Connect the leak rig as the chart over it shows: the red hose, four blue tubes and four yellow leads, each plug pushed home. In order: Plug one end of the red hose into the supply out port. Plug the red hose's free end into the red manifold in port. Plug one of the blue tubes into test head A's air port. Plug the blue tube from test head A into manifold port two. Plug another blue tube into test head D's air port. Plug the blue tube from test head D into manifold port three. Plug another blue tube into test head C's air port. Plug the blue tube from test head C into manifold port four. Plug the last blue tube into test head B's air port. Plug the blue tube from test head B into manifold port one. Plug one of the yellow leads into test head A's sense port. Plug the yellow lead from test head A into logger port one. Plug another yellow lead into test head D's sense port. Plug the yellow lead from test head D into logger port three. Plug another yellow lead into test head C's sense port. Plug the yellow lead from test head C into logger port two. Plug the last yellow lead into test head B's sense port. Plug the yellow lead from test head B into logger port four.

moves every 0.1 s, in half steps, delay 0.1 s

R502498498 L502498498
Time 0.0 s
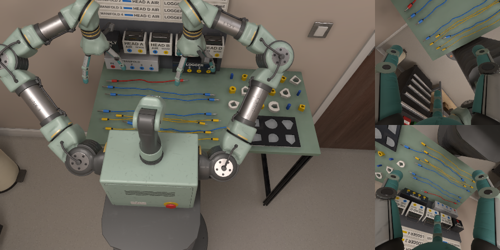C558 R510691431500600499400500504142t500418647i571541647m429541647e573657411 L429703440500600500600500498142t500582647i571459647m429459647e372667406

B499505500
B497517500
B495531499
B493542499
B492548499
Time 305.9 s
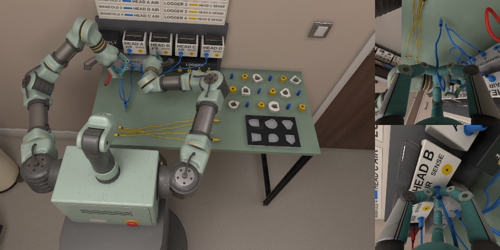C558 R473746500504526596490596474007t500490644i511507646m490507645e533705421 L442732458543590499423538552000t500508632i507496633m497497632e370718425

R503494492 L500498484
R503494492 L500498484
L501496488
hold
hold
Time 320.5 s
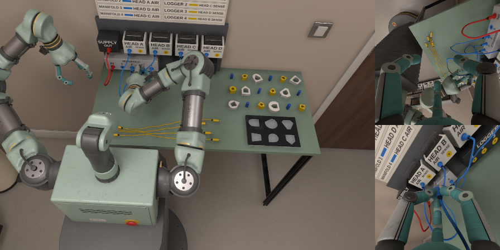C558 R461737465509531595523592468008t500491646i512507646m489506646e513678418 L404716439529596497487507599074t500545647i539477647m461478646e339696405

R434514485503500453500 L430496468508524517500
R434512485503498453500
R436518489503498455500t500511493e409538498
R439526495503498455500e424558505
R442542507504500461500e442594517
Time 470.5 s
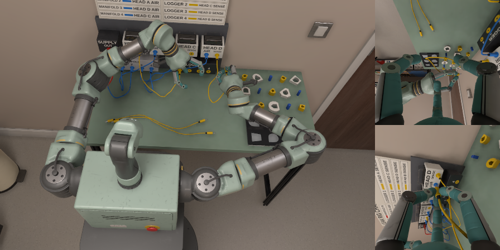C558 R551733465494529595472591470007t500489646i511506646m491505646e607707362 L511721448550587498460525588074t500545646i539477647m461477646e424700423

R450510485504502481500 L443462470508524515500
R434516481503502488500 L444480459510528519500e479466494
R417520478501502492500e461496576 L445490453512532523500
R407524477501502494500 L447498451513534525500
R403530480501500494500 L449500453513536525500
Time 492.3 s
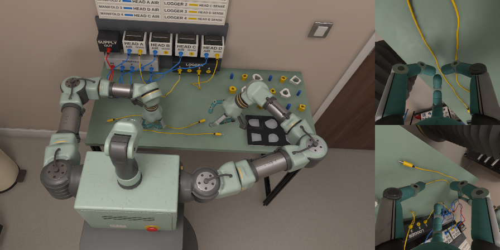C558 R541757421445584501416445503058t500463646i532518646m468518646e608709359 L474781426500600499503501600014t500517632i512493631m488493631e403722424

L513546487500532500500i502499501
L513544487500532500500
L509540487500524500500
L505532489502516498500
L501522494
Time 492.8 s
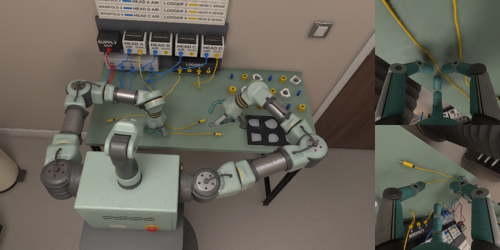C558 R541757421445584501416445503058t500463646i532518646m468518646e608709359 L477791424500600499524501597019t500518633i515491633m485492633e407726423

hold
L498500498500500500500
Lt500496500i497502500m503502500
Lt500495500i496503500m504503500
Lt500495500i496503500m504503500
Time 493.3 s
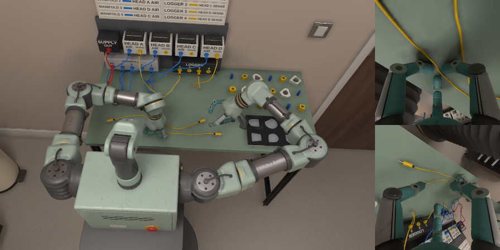C558 R541757421445584501416445503058t500463646i532518646m468518646e608709359 L477793423500600500526500597015t500515633i514492633m487492633e407728423

Lt500496500i496502500m504502500
Lt500496500i496502500m504502500
Lt500496500i496502500m504502500
Lt500496500i496502500m504502500
Lt500495500i496502500m504502500
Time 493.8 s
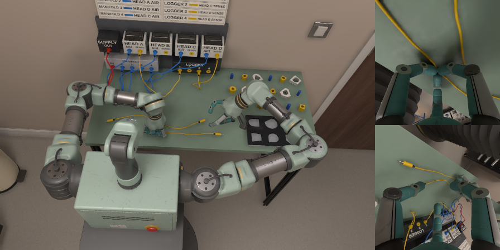C558 R541757421445584501416445503058t500463646i532518646m468518646e608709359 L477793423500600500526500597003t500509633i508495633m492495633e407728423

Lt500495499i495503499m505503499
Lt500498499i498501499m502501499
Lt500496497i495503496m506503496
Lt500494496i493504495m507504495
R498496498 L498502498
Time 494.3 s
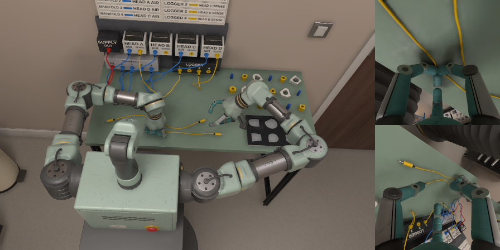C558 R541757421445584501416445503058t500463646i532518646m468518646e608709359 L477792423500600500526500597001t500508634i508495634m492496634e407727423

hold
hold
hold
L496478498
L496454498500498500500e496480502
L492424499500496500500
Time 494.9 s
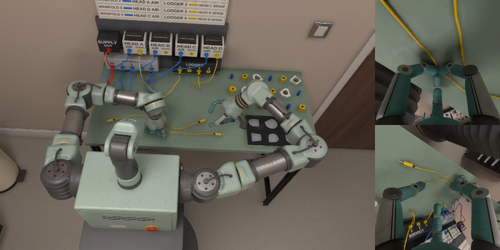C558 R541757421445584501416445503058t500463646i532518646m468518646e608709359 L477792423500600499526501597001t500507634i508495634m492495634e407727423

L490406499500494500500
L488392497500490500500
L486384497500488500500
L484380498500488500500
L479378496500488500500
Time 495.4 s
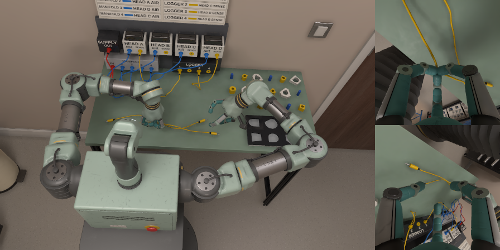C558 R541757421445584501416445503058t500463646i532518646m468518646e608709359 L475772423500600500520500598001t500507634i507495634m493495634e405715424

L481376496500488500500
L483374496500486500500
L487372495500486500500
L487372495498488500500
L485382495498488500500
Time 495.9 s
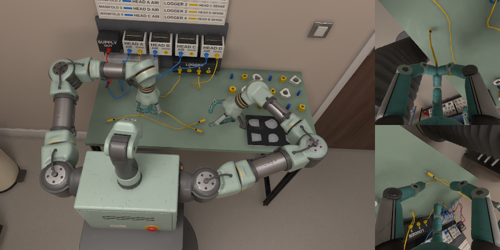C558 R541757421445584501416445503058t500463646i532518646m468518646e608709359 L472748423501600500511500599000t500507634i507496634m493495634e402696422

R494500499 L485398495500490500500e500438482
R476512498501504508500 L490422497500492500500e503454486
R454526499502506516500 L496448498500494500500
R439536498502510522500 L508472499
R434540499502510524500e497522508 L518492496
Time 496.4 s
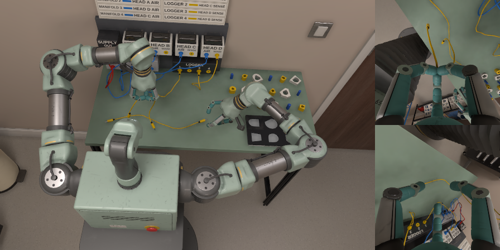C558 R537759421442582502419442504058t500463646i532518646m468518646e608710359 L470725423501600500503500600000t500507634i507496634m493495634e401683418

R434540499502510524500e495520515 L530500497
R434538499502510524500 L538502496
R432538499503510526500 L544502496
R436536498502510524500 L542500496
R454524499 L530498497
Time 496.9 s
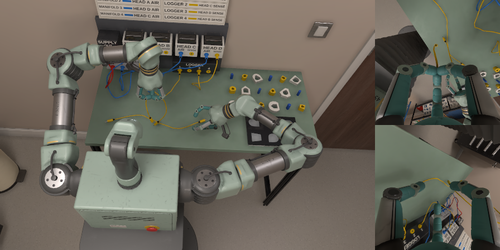C558 R523768421429570507431428509058t500463646i532518646m468518646e607715362 L476725423500600499502501600000t500507634i507495634m493495634e408682419

R476510498503504508500
hold
hold
R498496496500500500500
hold
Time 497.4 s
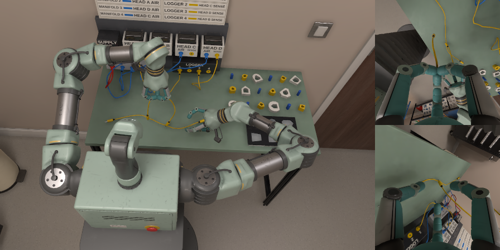C558 R517772422424564511437423510058t500463646i532518646m468518646e607718363 L480725423500600500503500600000t500507634i507495634m493495634e412682419

R498498498
hold
hold
hold
hold
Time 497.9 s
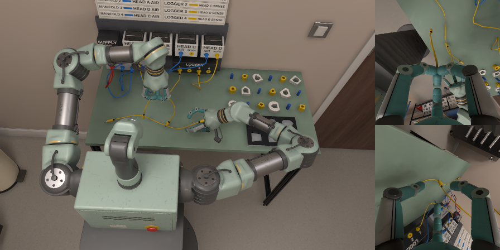C558 R517772422424564510437423510058t500463646i532518646m468518646e607718363 L481725423500600500503500600000t500507634i507495634m493495634e412682419

hold
hold
hold
hold
hold
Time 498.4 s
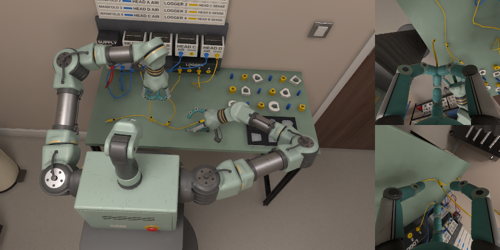C558 R517772422424564510437423510058t500463646i532518646m468518646e607718363 L480725423501600499503500600000t500507634i507495634m493495634e412682419

hold
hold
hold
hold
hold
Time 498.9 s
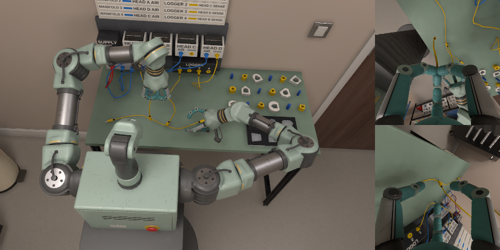C558 R517772422424564510437423510058t500463646i532518646m468518646e607718363 L480725423501600500503500600000t500507634i507495634m493495634e412682419

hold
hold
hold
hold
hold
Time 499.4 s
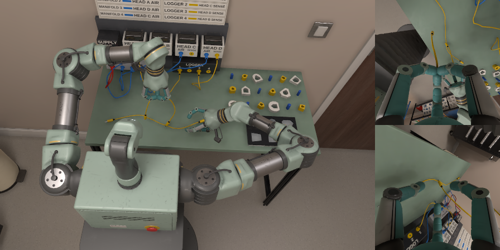C558 R517772422424564510437423510058t500463646i532518646m468518646e607718363 L480725423501600500503500600000t500507634i507495634m493495634e412682419

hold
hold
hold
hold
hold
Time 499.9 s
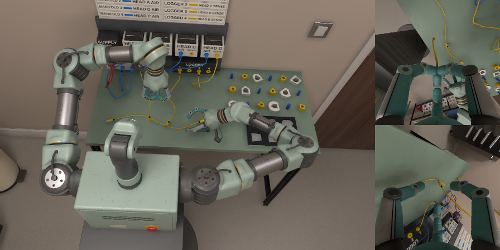C558 R517772422424564510437423510058t500463646i532518646m468518646e607718363 L480725423501600500503500600000t500507634i507495634m493495634e412682419

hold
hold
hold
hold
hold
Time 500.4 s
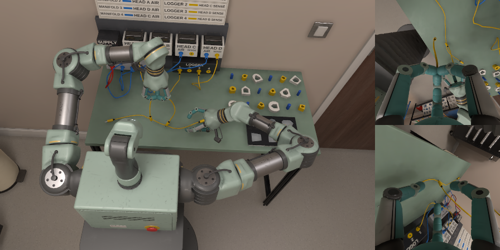C558 R517772422424564510437423510058t500463646i532518646m468518646e607718363 L480725423501600499503500600000t500507634i507495634m493495634e412682419

R467514515495494488500t500504500i496498500m504498500
R435532535491486475500
R412542547489484469500t500504500e418484647
R408542547489484469500t500504500i496498500m503498500e410480640
R413534537491488475500t500504500m503498500e413486615
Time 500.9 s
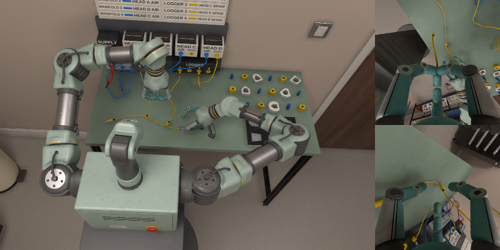C558 R509776426431572503428431509050t500467646i529517646m471517646e599717378 L481725423500600500503500600000t500507634i507495634m493495634e412682419

R420526524494492481500t500500501i500500501m500500501e421492592
R429518511t500503499i496497499m505497499
R436510502499498494500t500502500i498499500m502499500
R456504498t500504499i495498499m504498499
Rt500499500i501501500m499500500
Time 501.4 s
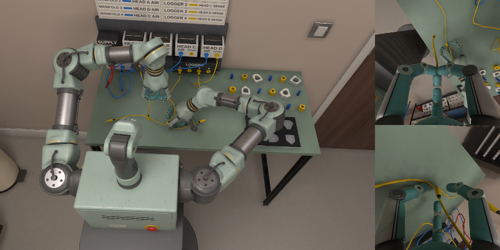C558 R492783432441581495419441508041t500471646i525514646m475514646e583715398 L480725423500600500503500600000t500507634i507495634m493495634e412682419

Rt500499501i501500501m499500501
Rt500503501i498498501m502499501
Rm503498500
Rt500506500i495497500m505498500
Rt500506500i495497500m505498500
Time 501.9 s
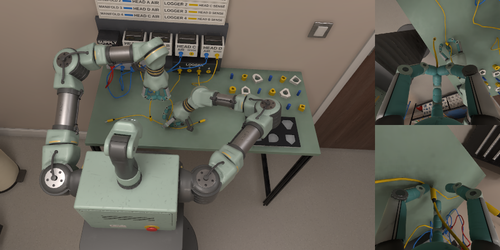C558 R489783432441581495419442507038t500473647i524513647m476514647e581715399 L481725423500600500503500600000t500507634i507495634m493495634e412682419

Rt500506500i495497500m504498500
Rt500506500i495497500m504497500
Rt500506500i495497500m504497500
Rt500506500i495497500m504497500
Rt500506500i495497500m505497500
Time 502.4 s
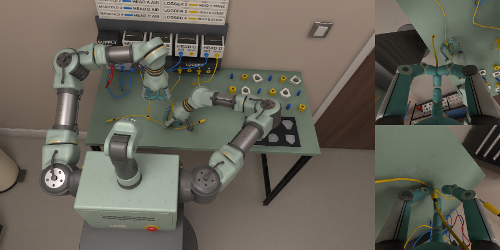C558 R489783432441581495419442507020t500483647i516509647m483510647e581715399 L480725423501600499503500600000t500507634i507495634m493495634e412682419

Rt500506500i495497500m505497500
Rt500500499i494497499m500500499
Ri494497499m499500499
Ri495497500
Ri496498500
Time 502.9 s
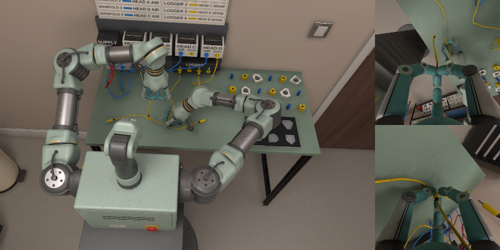C558 R489783432441581495419442507011t500487647i509505647m486509647e581715399 L480725423501600499503500600000t500507634i507495634m493495634e412682419

Rt500505498i496498497m505497497
Rt500508497i493496494m510494495
Rt500508496i493496494m510494495
Rt500507497
Rt500506497i494497496
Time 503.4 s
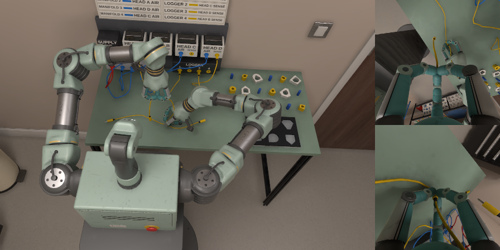C558 R489783432441581495419442507005t500489646i504502645m487508645e581715399 L480725423501600500503500600000t500507634i507495634m493495634e412682419

hold
hold
hold
Rt500507497m509493496
Ri493496496
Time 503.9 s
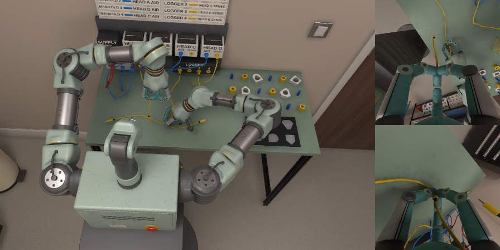C558 R489783432441581495419442507005t500489646i504502645m487508645e581715399 L480725423501600500503500600000t500507634i507495634m493495634e412682419

Rm510493495
Rt500508496
R503484506507494493500 L482500502499494492500
R509464513518488484500 L461502508500488482500
R514448521528482475500 L445506516499482474500
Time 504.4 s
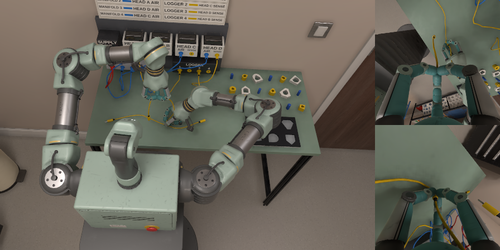C558 R490783432442581495419442506005t500489646i504502645m487508646e581715399 L480725423501600499502501600000t500507634i507495634m493495634e411682419

R514442521531480471500i492496495m510492494 L440508520497480470500
R514442521531480469500 L444508520495480468500
R516442522531480471500t500509496m511492494 L450508519495480468500
R517442524531480471500 L454506519495480468500
R517444524531480471500t500509495m511492493 L456506519493480469500
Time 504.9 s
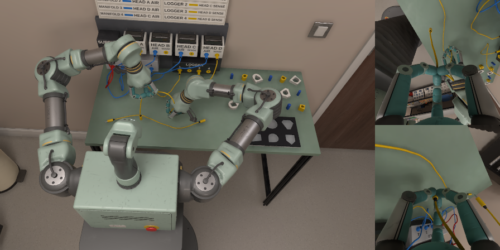C558 R493773437457590506410458486004t500489646i504502645m487508646e578702401 L470727427521598499489503599000t500508634i507495634m493495634e391695420

R515444527529480469500i491496495m511491493 L462506520491482473500
R517446526529480469500t500509495e472442505 L470506519492482479500
R515446533531480471500m511491493e472446503 L486506520493482487500
R518446536531480471500 L500506518493482493500
R516446541531480471500 L510508517492482497500
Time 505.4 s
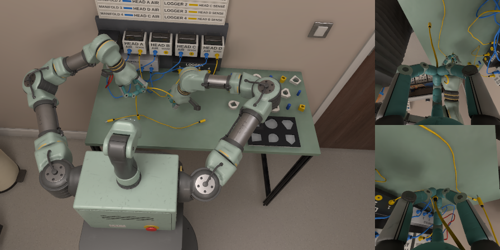C558 R498760444478594524408488463004t500489646i504502645m488508646e574689401 L462728432541591498475513596000t500507634i507495634m493495634e378707417

R518446542531480471500 L514508517492482499500
R517448545531480471500 L516506518492482501500
R515448545531480471500 L516506518492482501500
R514450543531480471500 L518506518492482501500
R516450541531480471500 L518506518492480501500
